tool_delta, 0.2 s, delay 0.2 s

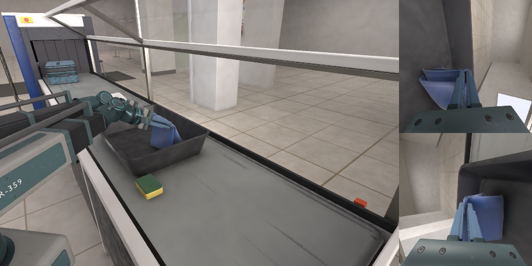R -139 374 888, 70 47 53, -37 88 -28, 7. L -223 374 1000, 71 46 53, 37 -89 28, 4. Camera 529, 0 42 91, 100 1 0

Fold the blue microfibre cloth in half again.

R500450542512500500499 L500550542487500500501
